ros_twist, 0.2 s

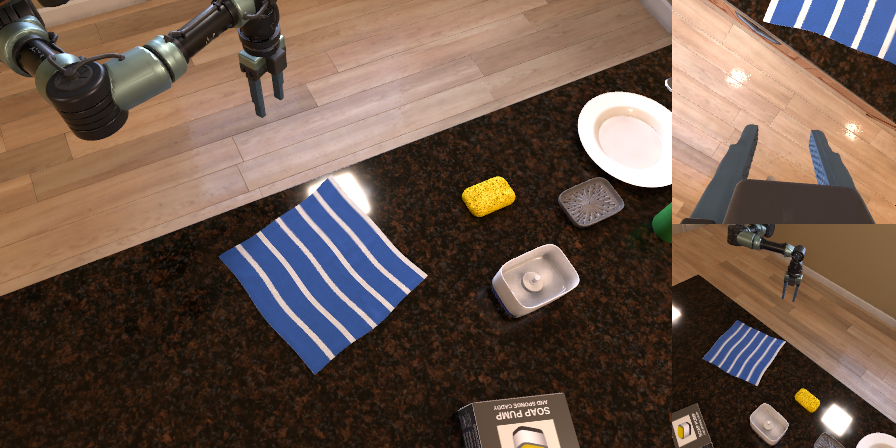R 458 128 1099, 9 -5 -99, -28 -96 3, 44. Camera 749 -486 1941, -9 44 -89, 94 33 7

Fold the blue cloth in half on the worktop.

twist: {linear: {x: 0.188, y: -0.013, z: -0.148}, angular: {x: -0.05, y: -0.22, z: -0.58}}
gripper: {position: 0.040}
